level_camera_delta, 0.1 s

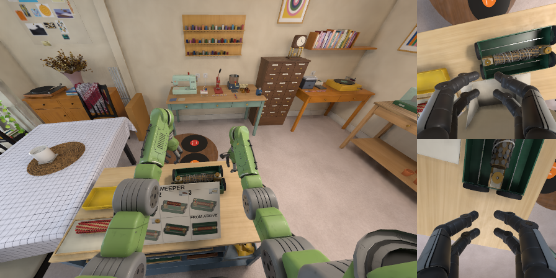R 146 668 517, 0 100 0, -32 0 95, 26, tips 18 -21 147, 18 21 147, -18 21 147, -18 -21 147. L -192 561 490, 0 100 -1, 99 0 -13, 25, tips 18 21 147, 18 -21 147, -18 -21 147, -18 21 147. Base. Camera 1699, 0 65 76, 100 0 0

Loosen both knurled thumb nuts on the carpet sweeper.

R465509499500510500501t500500500i500500500m500500500r500500500 L502556499501512500501t500501501i500500501m500500501r500500501 B500500500
